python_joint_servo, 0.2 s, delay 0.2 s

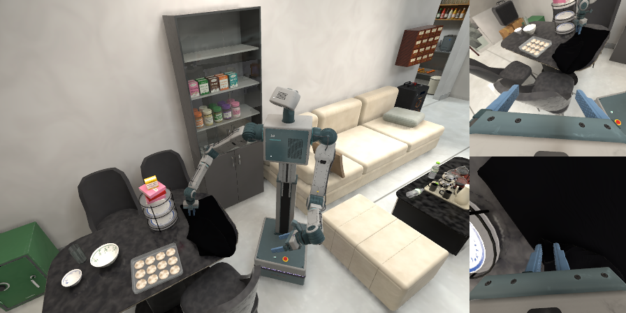R joints -20 55 77 55 -58 150, 331 -676 806, 7 -8 -99, -34 93 -10, 22. L joints 35 -4 78 54 -102 -90, 665 27 1099, 1 -83 -56, -94 19 -29, 110. Torso joints 915. Camera 1448 114 2162, -79 -28 -55, -28 96 -8
right.servo_j([-0.346, 0.959, 1.345, 0.964, -1.021, 2.620])
right.gripper.move(0.022)
left.servo_j([0.617, -0.077, 1.363, 0.937, -1.777, -1.572])
left.gripper.move(0.110)
torso.move(0.915)

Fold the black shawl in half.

right.servo_j([-0.279, 0.968, 1.368, 0.959, -1.106, 2.651])
right.gripper.move(0.031)
left.servo_j([0.618, -0.077, 1.361, 0.937, -1.776, -1.573])
